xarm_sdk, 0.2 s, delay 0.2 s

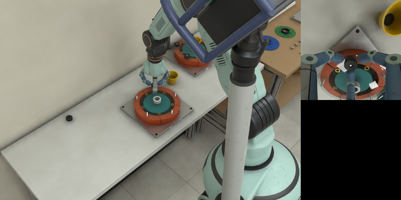R 427 -115 893, 0 0 -100, -99 -16 0, 33, tips 0 -24 133, 22 12 132, -21 12 132. Base. Camera -211 755 1932, 42 -55 -72, -79 -61 1
arm.set_servo_cartesian([427.3, -115.4, 893.0, 179.9, 0.2, -81.0])
arm.set_gripper_position(196)
arm.move_thumb(0.0, -24.5, 132.7)
arm.move_index(21.6, 12.3, 132.5)
arm.move_middle(-20.8, 11.7, 132.1)
base.move(0.0, 0.0, 0.0)

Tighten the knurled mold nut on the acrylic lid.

arm.set_servo_cartesian([427.3, -115.4, 893.0, 179.9, 0.2, -68.0])
arm.move_thumb(0.0, -24.4, 132.8)
arm.move_index(21.6, 12.5, 132.4)
arm.move_middle(-20.0, 11.0, 132.0)
base.move(0.0, -0.1, 0.0)
